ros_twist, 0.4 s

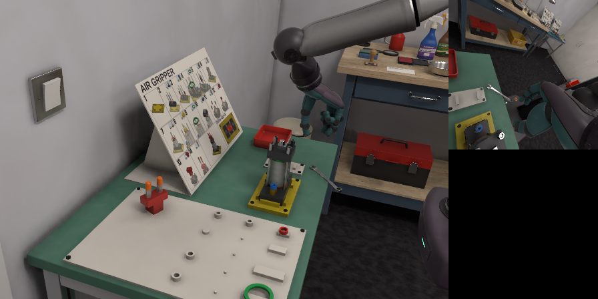R 421 -89 172, 1 2 -100, -76 -65 -3, 40, tips 15 20 124, 23 74 125, 6 76 125, -10 40 66, -22 39 59. Base. Camera 344 881 588, 27 -85 -46, -94 -33 6

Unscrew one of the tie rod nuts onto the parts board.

twist: {linear: {x: 0.081, y: 0.041, z: -0.003}, angular: {x: -0.02, y: 0.00, z: -0.73}}
gripper: {position: 0.017}
thumb: {thumb_x: 0.000, thumb_y: 0.019, thumb_z: 0.000}
index: {index_x: 0.000, index_y: -0.016, index_z: 0.000}
middle: {middle_x: 0.000, middle_y: -0.018, middle_z: 0.000}
ring: {ring_x: 0.000, ring_y: 0.000, ring_z: 0.000}
little: {little_x: 0.000, little_y: 0.000, little_z: 0.000}
cmd_vel: {linear: {x: 0.000, y: 0.000}, angular: {z: 0.000}}
